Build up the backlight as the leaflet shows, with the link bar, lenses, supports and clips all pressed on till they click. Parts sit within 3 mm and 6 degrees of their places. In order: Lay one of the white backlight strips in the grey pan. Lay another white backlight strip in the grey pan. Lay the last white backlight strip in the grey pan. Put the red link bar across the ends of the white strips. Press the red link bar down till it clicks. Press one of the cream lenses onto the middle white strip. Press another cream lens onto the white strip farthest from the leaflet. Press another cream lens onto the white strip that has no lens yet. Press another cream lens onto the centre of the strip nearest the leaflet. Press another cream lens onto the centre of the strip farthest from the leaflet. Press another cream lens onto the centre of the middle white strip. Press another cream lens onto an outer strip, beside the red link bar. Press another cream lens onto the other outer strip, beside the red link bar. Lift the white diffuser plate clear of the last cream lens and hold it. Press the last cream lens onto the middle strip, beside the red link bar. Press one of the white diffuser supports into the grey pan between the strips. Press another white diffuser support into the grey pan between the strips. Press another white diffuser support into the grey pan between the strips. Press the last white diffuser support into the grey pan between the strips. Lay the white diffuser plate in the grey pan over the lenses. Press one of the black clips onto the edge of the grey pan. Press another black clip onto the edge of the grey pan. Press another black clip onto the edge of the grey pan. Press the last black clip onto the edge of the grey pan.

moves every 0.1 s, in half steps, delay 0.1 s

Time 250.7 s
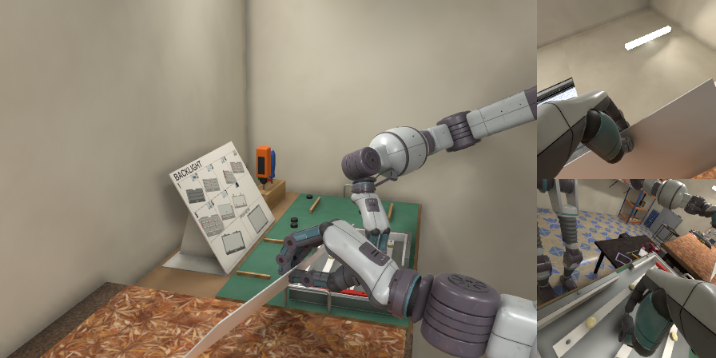C516 R569647559499599512508512401000t524543634i527570635m508556579e652579644 L508590424427550547542587473000t522454652i529438653m507436653e663599357

R500486500t500503499m500499503e496488505
R500484500m500499503
R502492499t500501500m500500503
R500496500i500499500m500500503
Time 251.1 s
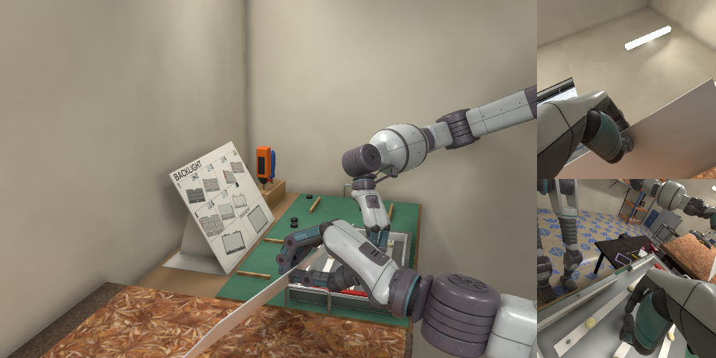C516 R569644559499599512508512401000t524546632i527569634m508555582e652577644 L508590424427550547542587473000t522454652i529438653m507436653e663599357

Rt500500501i500500501m500500510
Rt500503501i500497501
Rt500498501i499504501m500500503
Rt500494500i499508500m500500502
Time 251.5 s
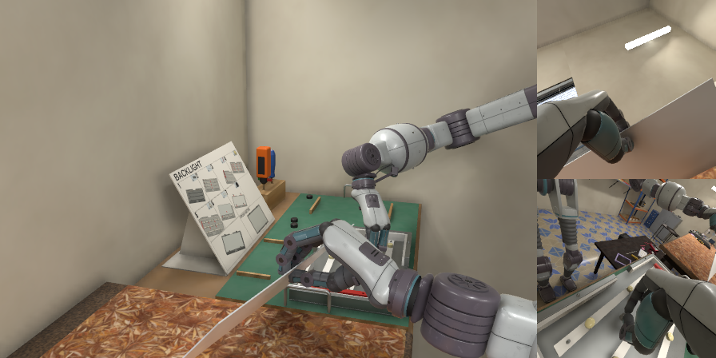C516 R569644559499599512508512401000t524547633i527568636m508554591e652577645 L508590424427550547542587473000t522454652i529438653m507436653e663599357

Rt500492500i499509500
hold
Rm500500501
hold
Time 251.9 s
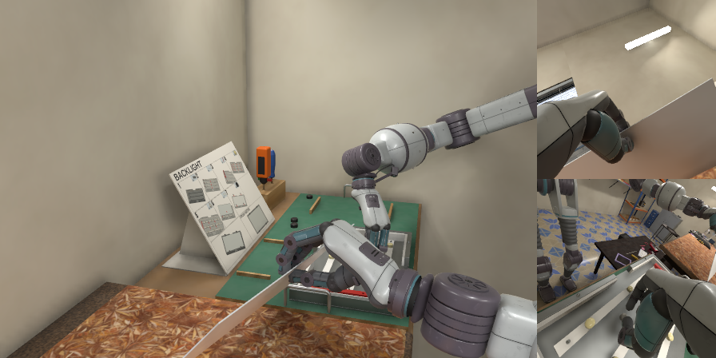C516 R569644559499599512508512401005t524540633i526577636m508554592e652577645 L508589424427550547542587473000t522454652i529438653m507436653e663599357

R500498500
R500482500
R500462500
R502436499
R502420499
